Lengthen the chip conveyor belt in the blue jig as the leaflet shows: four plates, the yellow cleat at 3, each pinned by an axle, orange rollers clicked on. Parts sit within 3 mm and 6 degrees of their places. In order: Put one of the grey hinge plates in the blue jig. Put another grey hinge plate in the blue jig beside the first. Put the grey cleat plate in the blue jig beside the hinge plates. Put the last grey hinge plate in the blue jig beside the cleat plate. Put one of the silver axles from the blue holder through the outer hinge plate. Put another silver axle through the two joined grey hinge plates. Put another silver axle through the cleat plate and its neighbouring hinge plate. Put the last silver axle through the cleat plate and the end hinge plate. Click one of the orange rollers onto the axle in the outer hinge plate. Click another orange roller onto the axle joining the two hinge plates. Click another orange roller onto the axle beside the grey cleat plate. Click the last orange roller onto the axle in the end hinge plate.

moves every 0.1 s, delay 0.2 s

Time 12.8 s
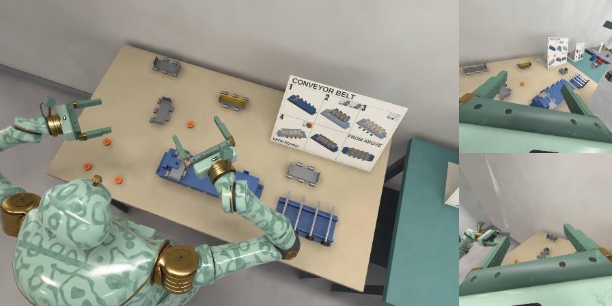C567 R475688350453508588588502547110e538741281 L399722380587530539543491410110e288740347

hold
R500496499e501495496 L500496499e499495499
R499489498e502485489 L500489498e498486497
R499480497e502475485 L499480498501500500500e498477495
R499474497501500500500e501470485 L499474498e499473496
R499472498e500469489 L499472499e500474498
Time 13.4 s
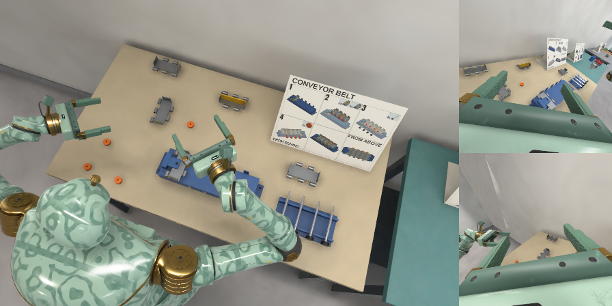C567 R475685350453508588588502547110e539738279 L399719380587530539543491410110e287737347

R500475500e500472491 L500476500e501477498
R501479501e499475492 L500480501e501479497
R501484501e499479491 L501483500e500480496
R501491501499500500500e499485490 L501490500499500500500e499484496
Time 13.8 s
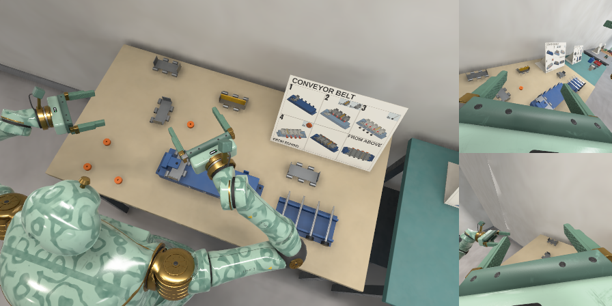C567 R474674350453507588588502547110e539725274 L398708379587529539543492410110e287726346

Re500492493 L500497501
R500500501
hold
hold
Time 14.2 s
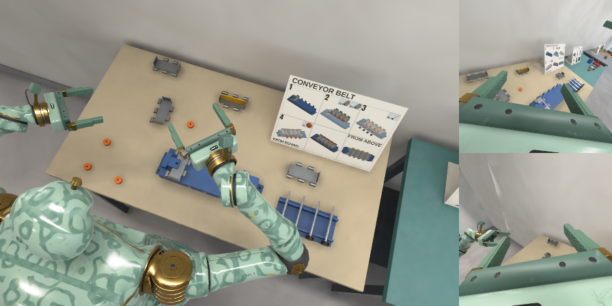C567 R475671350453508588588502547110e538719271 L398705380587530539543491410110e287720344

hold
B500501497
B500503489
B500506478
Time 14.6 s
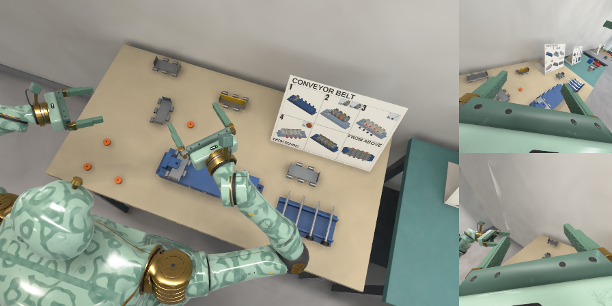C567 R475670350453508588588502547110e538719271 L399705380587530539543491410110e287720344

B501510465
B501513454
B501515444
B502517436
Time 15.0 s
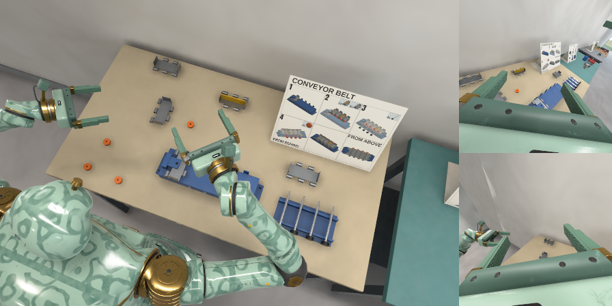C567 R480670344461508592592502538110e535719259 L406705381591530530534491406110e292720357

B502520429
B502521424
B502521422
B503522422
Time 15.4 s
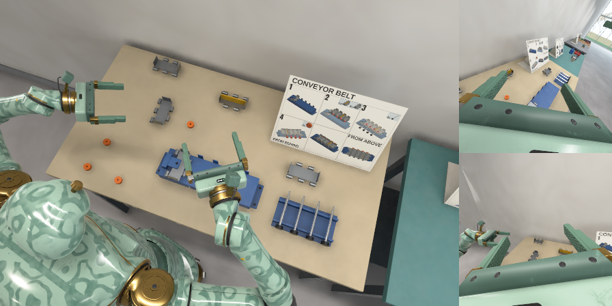C567 R486670332478508597598503522110e528719241 L421705381595530513517491402110e302720374

B503522422
B502520425
B502518432
B502517439
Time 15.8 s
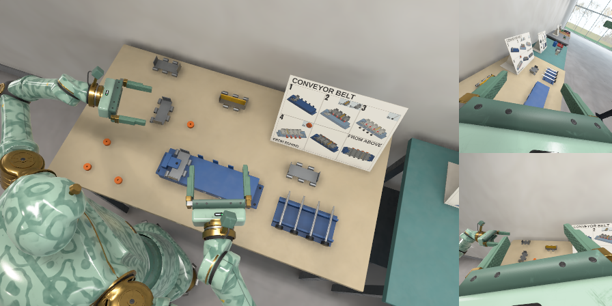C567 R492670315501508600600502499110e511719217 L439705377595530491494491401110e322720398

B501515448
B500512458
B500508469
B501505482
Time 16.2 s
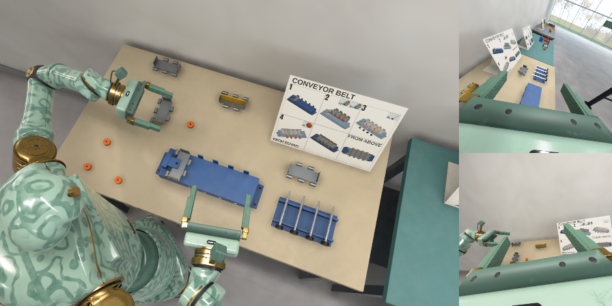C567 R493670301518508598598502482110e494719200 L452705372592530475477491403110e341720413

hold
hold
hold
hold
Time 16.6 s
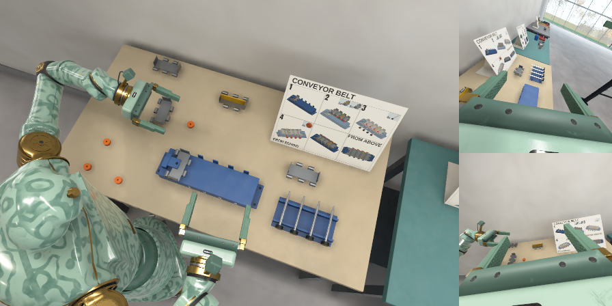C567 R493670297523508597597502477110e488719195 L456705370591530471472491404110e349720417

hold
hold
L505496510498496496460
L510491519495493492460
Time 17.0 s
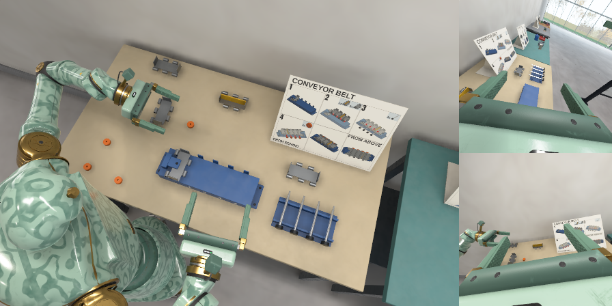C567 R493670297522508597597502477110e488719196 L455705370591530471472491404110e348720417

L512488527493490488460
L512487531493489486460
L510487534494489485460
L508488534495490484486
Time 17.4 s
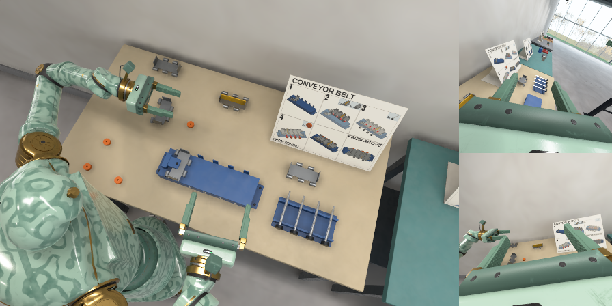C567 R493670297522508597597502477110e488719196 L460701379597516480482487403053e347722417

L505490535496491483500
L501495535498493482500
L494508533502496483500
L488522528507500485500
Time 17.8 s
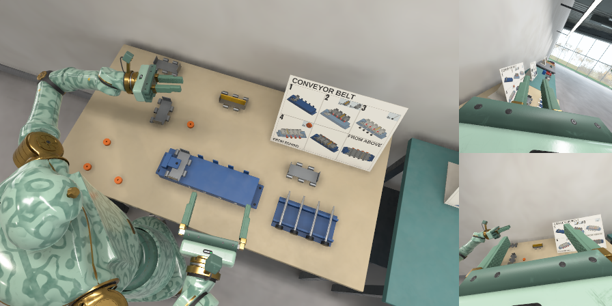C567 R493670297522508597597502477110e488719196 L463697393599492492491484402024e344729414

L486538517510504493500
L486550506512507502500
L487556500511508509500
L487559499510508513500
